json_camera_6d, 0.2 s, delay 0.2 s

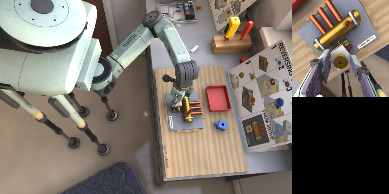R 142 10 1034, 0 41 91, -54 77 -35, 42. Base. Camera 1053, 0 -40 -92
{"arm": {"position": [0.142, 0.010, 1.034], "rotation": [0.843, 0.493, -0.217, -0.539, 0.768, -0.347], "gripper": 0.042}, "base": [0.000, 0.000, 0.000]}

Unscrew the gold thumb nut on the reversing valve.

{"arm": {"position": [0.142, 0.011, 1.034], "rotation": [0.776, 0.579, -0.250, -0.631, 0.710, -0.314], "gripper": 0.042}, "base": [0.000, 0.000, 0.000]}
